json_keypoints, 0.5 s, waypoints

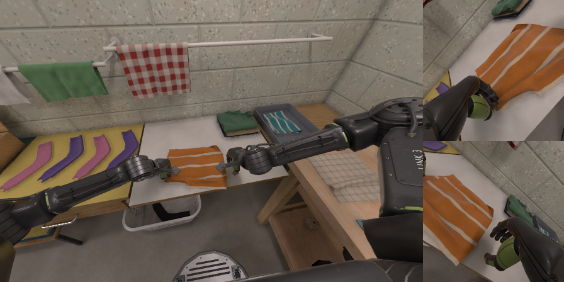R 438 -148 77, 5 1 -100, 99 9 5, 37, tips 15 20 124, 21 73 125, 4 73 125, -13 74 122, -27 76 110. L 457 137 26, -8 2 -100, -98 20 8, 0, tips 16 -46 122, 21 -59 125, 4 -55 124, -12 -54 121, -27 -56 110. Base. Head -8 45. Camera 104 -11 587, 70 -10 -71, -14 -99 0
{"right": {"points": [432.0, -149.1, 197.2, 409.8, -151.0, 75.8, 466.9, -145.8, 78.9], "thumb": [14.7, 20.4, 124.0], "index": [21.2, 72.8, 125.4], "middle": [4.1, 72.9, 125.2], "ring": [-12.7, 73.5, 121.9], "little": [-27.4, 75.9, 109.5]}, "left": {"points": [466.6, 134.4, 145.2, 447.4, 139.0, 26.4, 466.9, 135.0, 24.8], "thumb": [15.7, -45.7, 121.6], "index": [20.8, -58.6, 125.1], "middle": [3.7, -55.2, 123.7], "ring": [-12.5, -54.1, 121.4], "little": [-27.5, -56.2, 109.5]}, "base": [0.0, 0.0, 0.000], "head": [-0.139, 0.785]}

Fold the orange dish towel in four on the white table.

{"right": {"points": [432.0, -149.1, 197.1, 409.7, -151.0, 75.8, 466.9, -145.8, 78.8], "thumb": [14.8, 20.8, 124.0], "index": [21.2, 72.7, 125.4], "middle": [4.2, 72.8, 125.1], "ring": [-12.7, 73.2, 121.9], "little": [-27.5, 75.4, 109.5]}, "left": {"points": [466.7, 134.5, 145.1, 437.5, 141.2, 27.2, 477.1, 133.1, 23.8], "thumb": [14.9, -27.9, 124.5], "index": [20.8, -65.7, 125.8], "middle": [3.7, -65.2, 125.7], "ring": [-12.5, -66.3, 121.3], "little": [-27.5, -68.3, 109.5]}, "head": [-0.142, 0.786]}
